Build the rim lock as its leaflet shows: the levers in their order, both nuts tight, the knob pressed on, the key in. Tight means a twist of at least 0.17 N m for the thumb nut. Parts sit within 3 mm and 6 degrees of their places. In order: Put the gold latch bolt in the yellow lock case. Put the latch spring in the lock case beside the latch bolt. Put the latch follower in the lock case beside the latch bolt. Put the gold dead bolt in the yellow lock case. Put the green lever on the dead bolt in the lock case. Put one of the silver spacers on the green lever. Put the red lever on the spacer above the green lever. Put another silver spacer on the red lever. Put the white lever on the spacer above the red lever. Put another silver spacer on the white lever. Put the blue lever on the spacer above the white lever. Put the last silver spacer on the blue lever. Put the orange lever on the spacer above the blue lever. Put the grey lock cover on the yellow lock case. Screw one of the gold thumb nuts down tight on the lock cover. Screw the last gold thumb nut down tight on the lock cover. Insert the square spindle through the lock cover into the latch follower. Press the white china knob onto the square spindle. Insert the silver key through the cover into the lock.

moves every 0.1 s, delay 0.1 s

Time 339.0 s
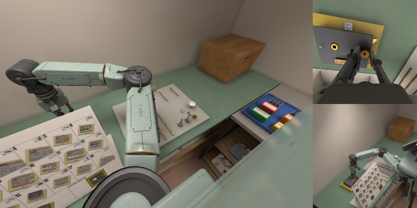C548 R393614330499600500587500550023e483564333 E470548

R500500500500547500500
R500500500500546500500
R500500500500546500500
R500500500500546500500
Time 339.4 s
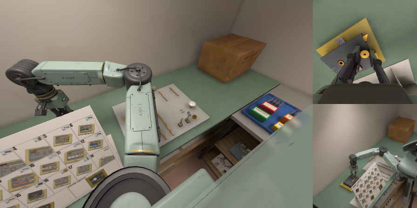C548 R393614330500600501599500486023e483561332 E470548

R500500500500546500500
R500500500500546500500
R500500500500547501500
R500500500500546501500
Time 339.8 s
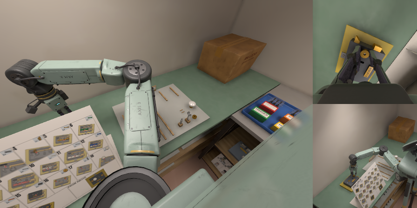C548 R393614330500600501569500428023e484558332 E470548

R500500500500546500500
R500500500500546500500
R500500500500545500500
R500500500500546500500
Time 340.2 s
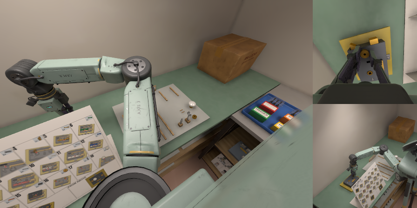C548 R393614330500600500510500401023e484554331 E470548

R500500500500546500500
R500500500500546500500
R500500500500546500500e500493498
R501499500500547500500
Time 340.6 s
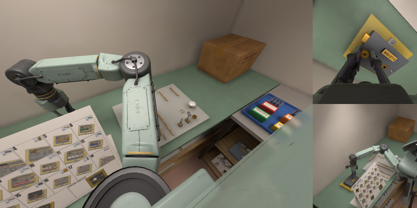C548 R393614329500600500447500415023e483550329 E470548

R501499500500546500500
R501499500500546500500e501495498
R501499500500547500500e501504502
R501499500500547500500
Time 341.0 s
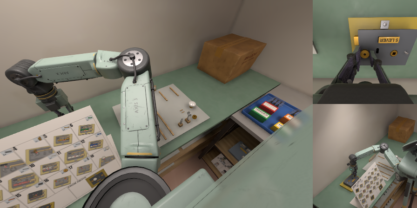C548 R393614329500600500406500465023e484549329 E470548

R501499500500546501500
R500499500500546501500e501502500
R500499500500546500500e501507502
R500499500499547500500
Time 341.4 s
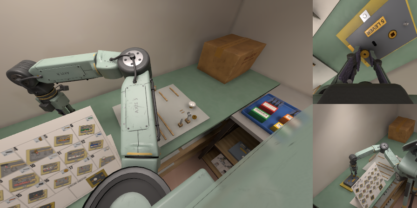C548 R393614330500600501405500530023e484550329 E470548

R501499500499546500500
R500499500500544500500
R500499499500541500500
R500499499500531500500
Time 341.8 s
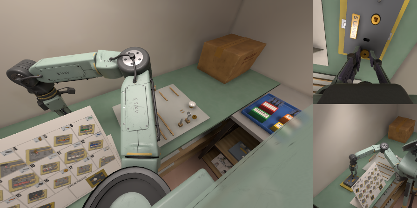C548 R393614330500600500442500581023e483546328 E470548

R500499499500520500500
R500499500500510500500
hold
hold
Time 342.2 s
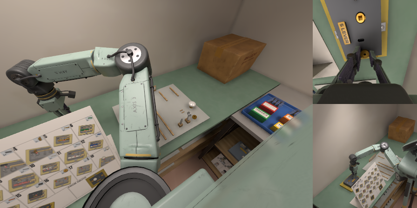C548 R393614329500600500464500593023e483545327 E470548

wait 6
R500498499
hold
hold
R500498499500500500514
R500498499500500500509
R500498500
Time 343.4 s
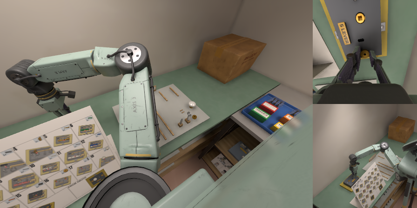C548 R393614329500600500464500593030e483544327 E470548

hold
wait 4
R500501500
hold
R500501500
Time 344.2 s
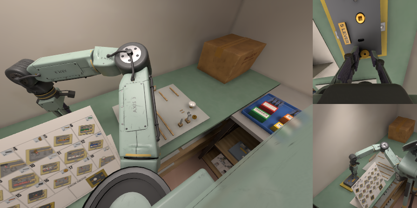C548 R393614329500600500464500593032e483544327 E470548

hold
hold
R500500500500493500500
R500500500500484500500
R500500500500471500500
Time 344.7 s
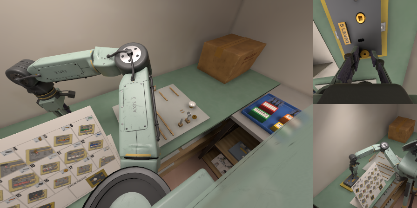C548 R393614329500600500458500591032e483545328 E470548

R500500500500459500500
R500501500500451500500
R501500500500447500500
R500500500500446500500
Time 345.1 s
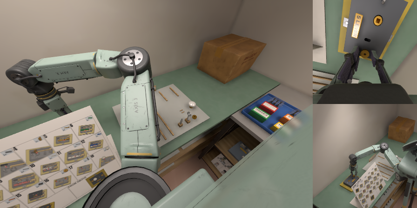C548 R393614329500600500414500551032e484550329 E470548

R500500500500446500500e500515504
R500500500500446500500
R501500500501446500500
R500500500501446500500
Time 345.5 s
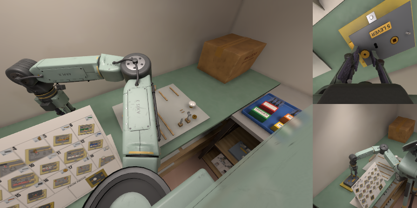C548 R393613329500600500403500477032e484554331 E470548

R500501500500445500500
R499500500500446500500
R500500500500446500500
R500500500501445500500
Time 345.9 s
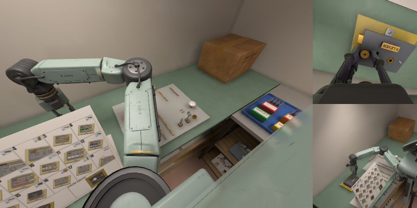C548 R393613330500600500447500415032e484558332 E470548

R500501500500445500500
R500500500500445499500
R500500500500446499500
R499500499500449500500
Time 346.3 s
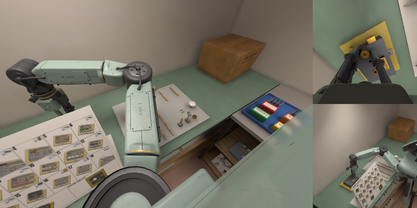C548 R393614330500600500523500403032e483562332 E470548

R500500500500453500500
R500500500501464500500
R500500500500476500500
R500500500500489500500
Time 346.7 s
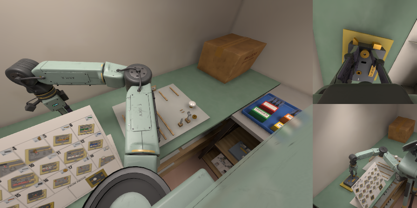C548 R393614330500600501574501432032e483563333 E470548

R500500500
hold
R500500500500500500500
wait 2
R500500500500500500486
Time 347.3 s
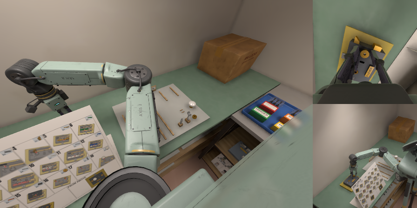C548 R393614330500600500578500437032e483564333 E470548

hold
hold
hold
hold
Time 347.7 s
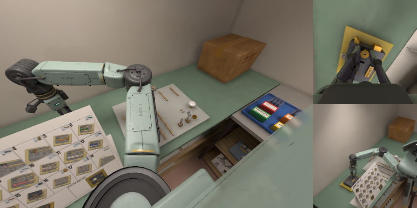C548 R393614330500600500578500437024e483564333 E470548

hold
R500500500500500500494
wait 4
R500500500500503500500
R500500500500507500500
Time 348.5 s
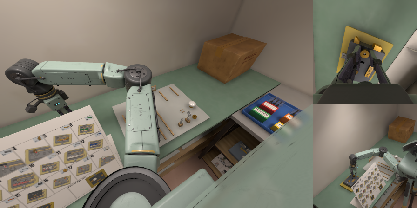C548 R393614330500600501577500436023e483564333 E470548

R500500500500513500500
R500500500500518500500
R500500500500521500500
R500500500500523500500e500501500
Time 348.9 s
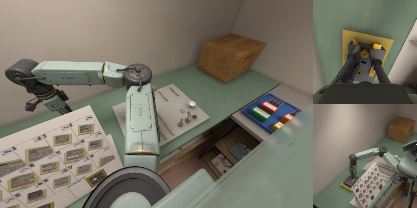C548 R393614330500600501560500420023e483562332 E470548

R500500500500523500500
R500500500500523500500
R500500500500523500500
R500500500500523500500
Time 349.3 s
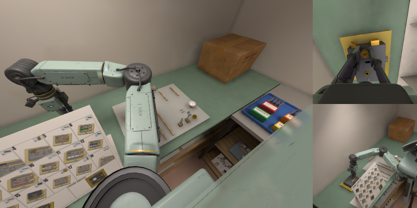C548 R393613330500600501530500405023e483562332 E470548

R500500500500523500500
R500500500500523500500
R500500500500523500500
R500500500500523500500
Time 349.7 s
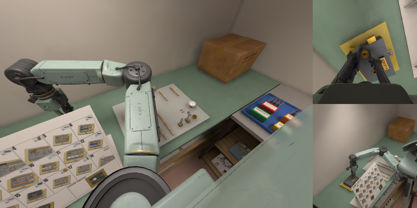C548 R393613329500600500497500400023e483560332 E470548

R500500500500523500500
R500500500500524501500
R500500500500524501500
R500500500500523500500
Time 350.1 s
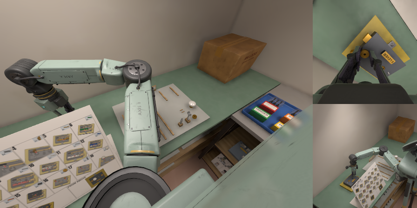C548 R393613329500600500464500407023e484559332 E470548

R500500500500523500500
R500500500500523500500
R500500500500522500500
R500500500500520500500
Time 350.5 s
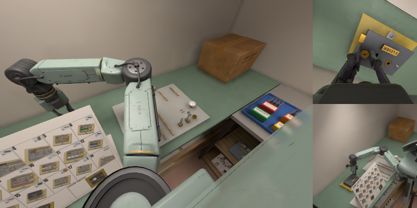C548 R393613329500600500436500423023e484557331 E470548

R500500500500515500500
R500500500500510500500
R500500500500505500500
hold
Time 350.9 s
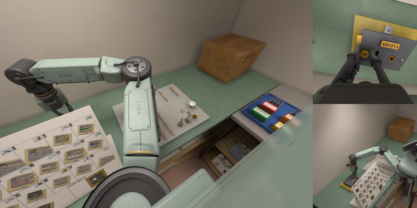C548 R393613329500600500425500434023e484556331 E470548

R500500500500501500500
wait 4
R500500500500502500500
R500500500500504500500
R500500500500506500500
